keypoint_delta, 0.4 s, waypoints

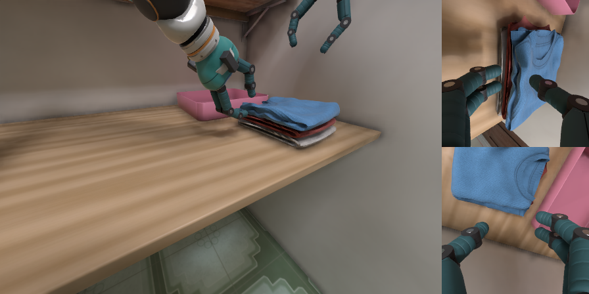R 223 -56 468, -23 97 7, -84 -24 48, 60, tips 0 -43 146, 12 34 147, -12 33 147. L 57 72 363, 56 68 48, 52 -73 44, 35, tips 0 27 145, 12 -25 147, -12 -26 146. Base. Head 2 28. Camera 956, 0 47 88, 100 0 0

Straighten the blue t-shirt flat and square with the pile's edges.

R494519508478493525515504475t500518500i500488500m500489500 L500500500502497502498504498t500501500i500500500m500500500 B500500500 E500500
